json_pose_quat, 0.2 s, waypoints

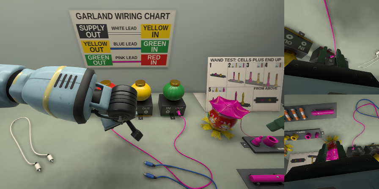R 428 -379 1022, 26 5 -97, -18 98 0, 30. L 529 103 911, 42 26 -87, -53 85 0, 30. Base. Camera 220 0 1273, 82 0 -58, 0 -100 0
{"right": {"position": [0.428, -0.379, 1.022], "rotation": [0.131, -0.087, 0.988, 0.014], "gripper": 0.030}, "left": {"position": [0.529, 0.103, 0.911], "rotation": [0.247, -0.266, 0.929, 0.071], "gripper": 0.030}, "base": [0.000, 0.000, 0.000]}

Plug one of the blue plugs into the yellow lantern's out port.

{"left": {"position": [0.493, 0.059, 0.907], "rotation": [0.238, -0.369, 0.893, 0.099]}}
